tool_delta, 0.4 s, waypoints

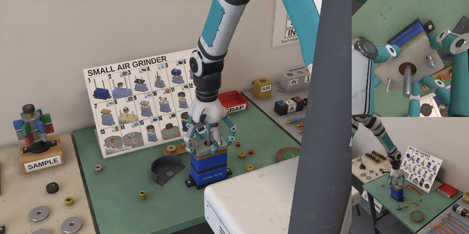R 58 643 888, 0 100 0, -36 0 93, 48, tips 0 -37 146, 51 -16 146, 9 28 143, -9 28 143, -54 -17 146. Base. Camera 775, -3 53 85, 100 5 0

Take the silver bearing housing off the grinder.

R500499482500500500485t500533482i455514481m500462481r499463482l546515482 B500500500
